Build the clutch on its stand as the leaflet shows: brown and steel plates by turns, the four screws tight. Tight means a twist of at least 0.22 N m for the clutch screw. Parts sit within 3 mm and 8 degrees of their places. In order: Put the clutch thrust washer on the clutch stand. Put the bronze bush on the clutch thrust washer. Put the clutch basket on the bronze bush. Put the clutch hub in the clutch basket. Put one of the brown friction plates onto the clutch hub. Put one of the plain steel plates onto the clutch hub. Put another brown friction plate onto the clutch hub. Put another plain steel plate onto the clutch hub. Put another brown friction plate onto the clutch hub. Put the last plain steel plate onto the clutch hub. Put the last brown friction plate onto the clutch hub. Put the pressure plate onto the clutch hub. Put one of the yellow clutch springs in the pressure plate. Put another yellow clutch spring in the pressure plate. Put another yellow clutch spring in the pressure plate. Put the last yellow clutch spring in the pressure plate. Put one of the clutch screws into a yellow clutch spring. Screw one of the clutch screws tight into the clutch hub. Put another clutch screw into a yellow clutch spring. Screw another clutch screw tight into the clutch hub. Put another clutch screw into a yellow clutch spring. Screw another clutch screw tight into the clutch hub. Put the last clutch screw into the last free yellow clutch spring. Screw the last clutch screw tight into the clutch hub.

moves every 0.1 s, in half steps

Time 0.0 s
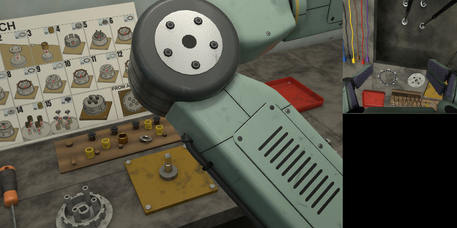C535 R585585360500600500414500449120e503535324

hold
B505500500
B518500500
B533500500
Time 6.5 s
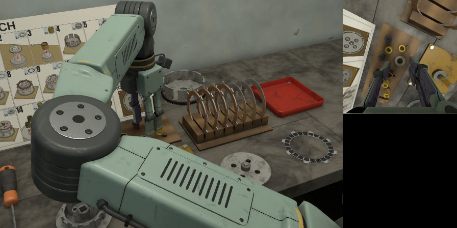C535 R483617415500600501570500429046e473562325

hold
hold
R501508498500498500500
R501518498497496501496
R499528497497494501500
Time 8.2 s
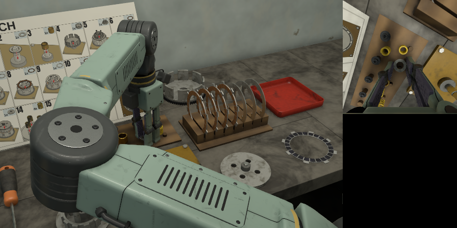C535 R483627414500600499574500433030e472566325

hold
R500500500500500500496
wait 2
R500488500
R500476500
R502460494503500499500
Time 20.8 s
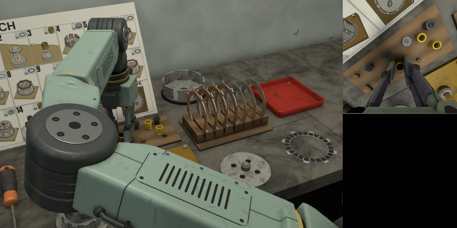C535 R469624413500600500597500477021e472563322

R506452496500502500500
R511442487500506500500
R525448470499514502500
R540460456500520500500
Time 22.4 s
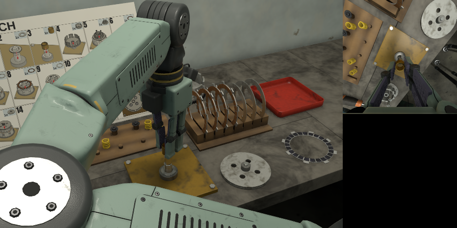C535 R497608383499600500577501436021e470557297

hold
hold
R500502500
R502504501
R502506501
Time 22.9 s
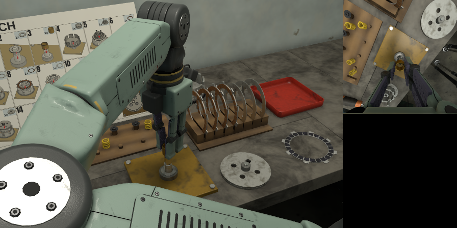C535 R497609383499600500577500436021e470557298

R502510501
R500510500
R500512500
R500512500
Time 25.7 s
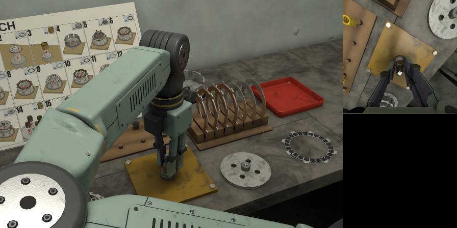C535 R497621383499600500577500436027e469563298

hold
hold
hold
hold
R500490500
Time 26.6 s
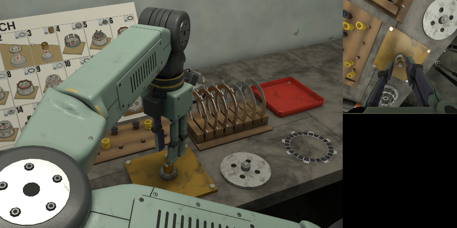C535 R498610385499600500577501436032e470558298

R513438538498502499503
R518442553498504499500
R521446562500506500500
R524454567501506498494
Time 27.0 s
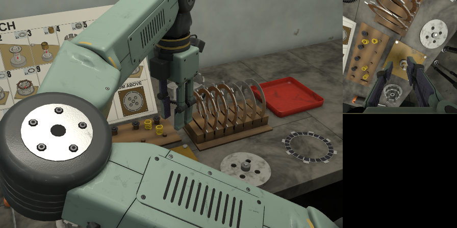C535 R501597396500600499575500434035e473552310

R523462571501504498493
R523474577502504501500
R524486580
R523496584502504501500
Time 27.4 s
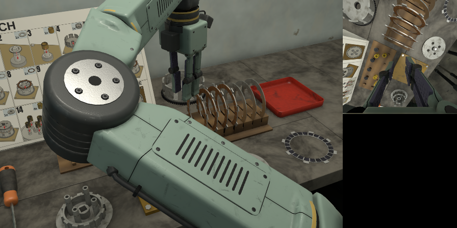C535 R507592413501600499573499432028e478549327

R522502585
R522504585502502501500
R521502587502504501497
R521502589502504501507
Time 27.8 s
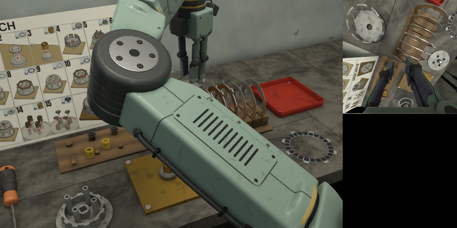C535 R511592432501600499571499430026e487551345

R521502587
R522506585501502503500
R521512583501502503500
R519526574502502501500
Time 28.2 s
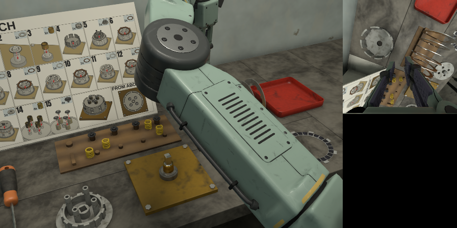C535 R516594450501600499570499429025e500554362

R516542565
R509556547
R506562534
R501560522
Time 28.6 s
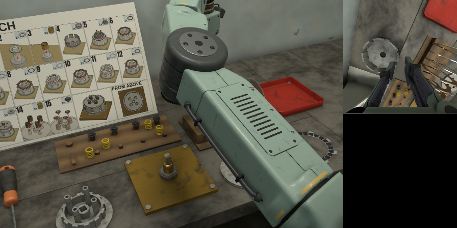C535 R518606459501600499570499429025e508560371

R501550511
R501534504
R497524501
R497512501
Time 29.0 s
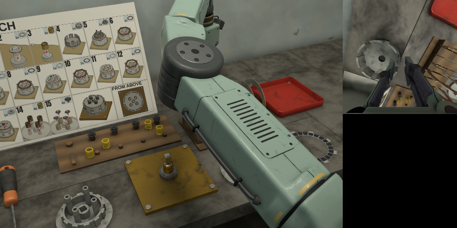C535 R518613460501600500570499429025e507564371

hold
hold
R498504499500502500496
R498510499500502500494
R498520499
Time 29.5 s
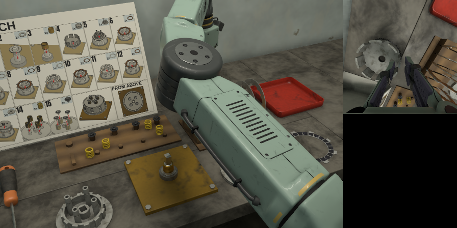C535 R518614460501600500569499428025e506565371

R498528499501500503490
R497532501
R497532501500500500495
R498530499
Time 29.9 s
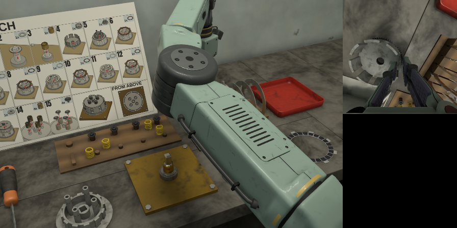C535 R518620460500600500569500428014e505568371

R500526500
R500518500
R498510499
R498504499
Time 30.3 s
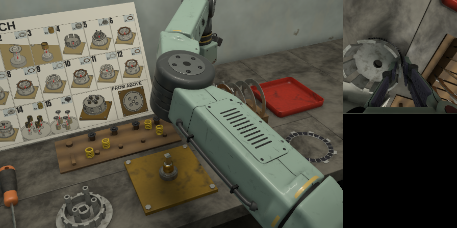C535 R517624460500600500569500428016e504569371

R500502500
hold
hold
R500500500500500500484
hold
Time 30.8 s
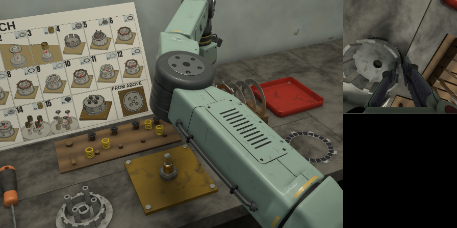C535 R517624460500600500569500428016e504570371

hold
hold
hold
hold
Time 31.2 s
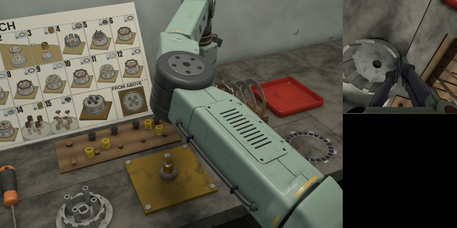C535 R518625460500600500569500428006e504570371

hold
hold
hold
hold
R500494500
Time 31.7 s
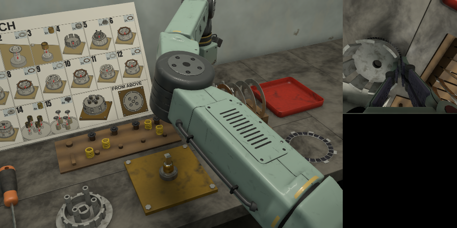C535 R518625460500600500569500428005e504570371

R500490500
R500478500
R498466499
R501450498
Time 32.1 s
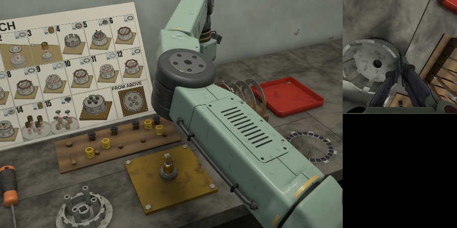C535 R517621460501600499569499428005e505568371

R501434496
R502424494
R502420494
R504422495
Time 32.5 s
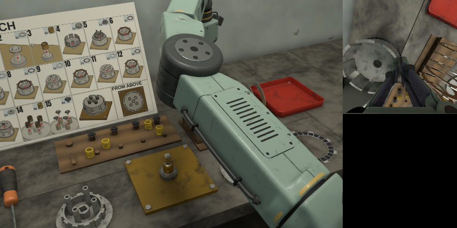C535 R518607459501600499569499428005e507562371

R504420495
R503424492
R502432494
R501450496
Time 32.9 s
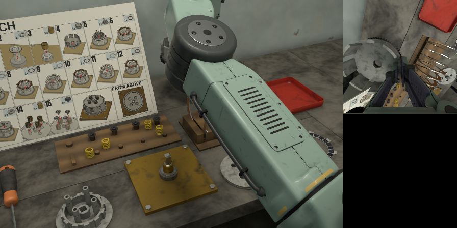C535 R518592457501600499569499428005e512555371

R501468498
R501482498
hold
R500494500503500503500
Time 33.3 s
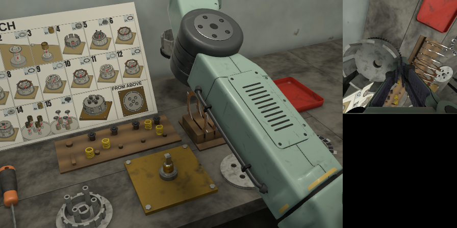C535 R518588457501600499569499428005e513553371

hold
hold
R503494491
R510492478
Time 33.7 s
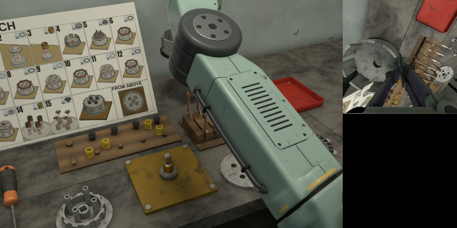C535 R519588456500600499569500428005e512553370

R516490459
R524488443
R521490431
R517490424502500501500
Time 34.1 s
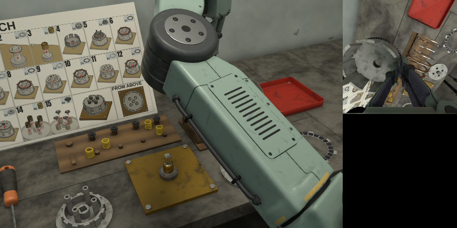C535 R523587445499600500569500428005e501550361

R506494420
R496496418
R487496420501500503500
R483496418
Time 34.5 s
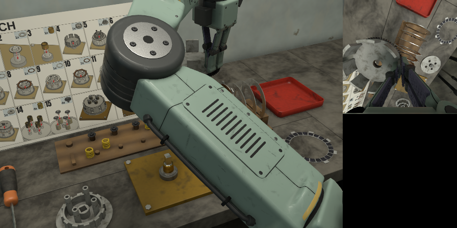C535 R522588428499600501569501428005e490547346

R483496420
R483500418
R484500421
R484496421501500503500
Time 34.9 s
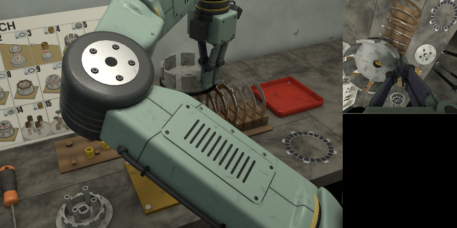C535 R519588411499600501569502428005e481546330

R482494422
R482494422
R482496422502500501500
R483498420
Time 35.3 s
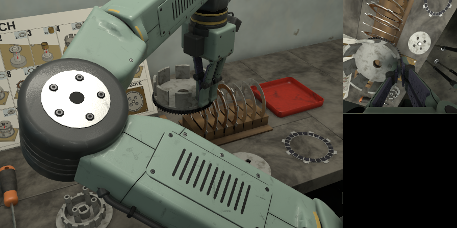C535 R515588394498600502569503428005e476547314

R480502422
R479508430501500503500
R476522439
R475534449
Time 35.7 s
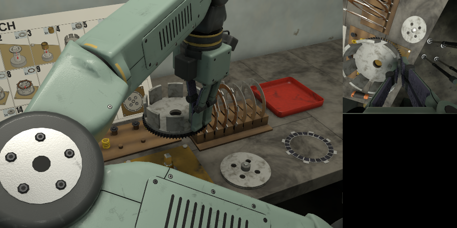C535 R511592378497600502569503428005e473551298

R479542463
R483546475
R489542488
R495536496
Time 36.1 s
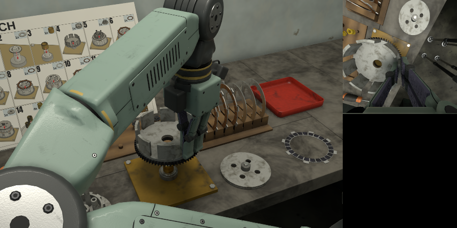C535 R507602373498600502570503428005e470558291

R500524500
R500514500
hold
hold
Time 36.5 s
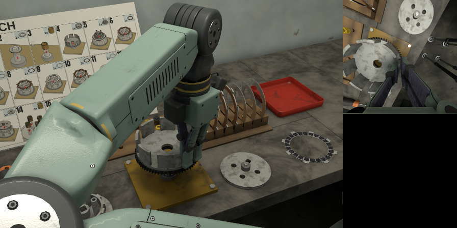C535 R507607373498600502569503428005e470560291

hold
R500496500
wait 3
R500498500
R500502500
R500504500
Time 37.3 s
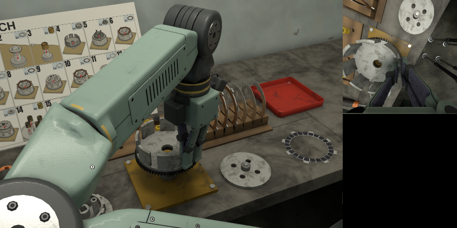C535 R507607373498600502569503428005e470560291

R498504499
R498506499
R500506500
R500506500
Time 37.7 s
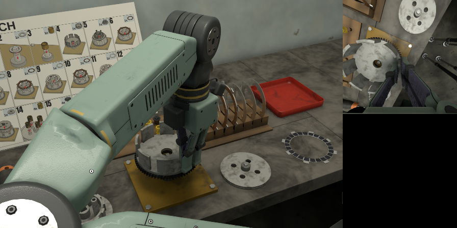C535 R507610373498600501570503428005e469561291

R499504502
R500506500
R500506500
R500504500
